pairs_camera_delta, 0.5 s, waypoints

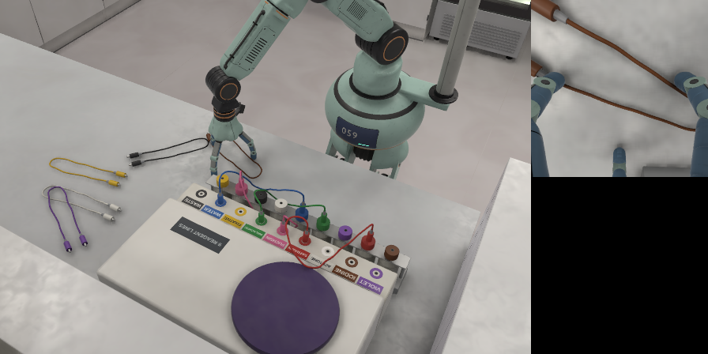R -112 -60 1502, -1 71 70, 56 59 -59, 135, tips 0 -76 146, 66 38 147, -65 37 147. Base. Camera 1027, 1 -71 -70

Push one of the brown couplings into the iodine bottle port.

position x=+2 y=-9 z=-8 rotation rx=-0.1 ry=-0.1 rz=+0.0 thumb thumb_x=+0 thumb_y=+0 thumb_z=+0 index index_x=-1 index_y=+0 index_z=+0 middle middle_x=+0 middle_y=+0 middle_z=+0 | base forward=+0 left=+0 turn_left=+0.0
